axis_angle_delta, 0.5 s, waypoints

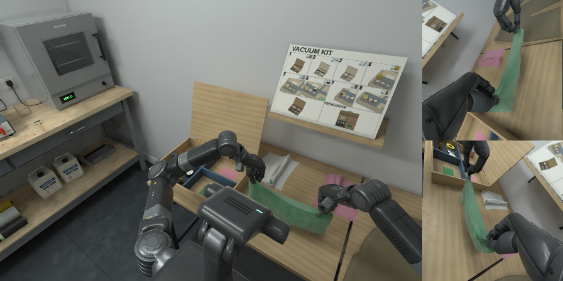R 513 -125 204, 0 0 -100, 68 73 0, 0, tips 15 39 125, 22 52 126, 4 51 126, -12 47 121, -28 49 110. L 506 140 201, -1 0 -100, -71 70 1, 0, tips 17 -43 125, 21 -57 125, 5 -50 127, -13 -47 122, -27 -49 109. Base. Camera -95 -133 903, 62 50 -60, 59 -81 -6

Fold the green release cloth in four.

right position: -1.3 -0.2 4.0; rotation: 0.00 0.05 -1.00 1.6; thumb: 0.4 3.5 -1.8; index: -0.3 -2.1 -1.0; middle: 0.1 -1.0 -0.5; ring: 0.0 0.0 0.0; little: 0.0 0.0 0.0
left position: -0.7 0.0 4.1; rotation: 0.66 -0.31 0.69 0.1; thumb: 0.1 -2.2 -0.9; index: -0.1 1.0 -0.4; middle: 0.0 0.8 -0.4; little: 0.0 0.0 0.0
base: 0.0 0.0 0.0
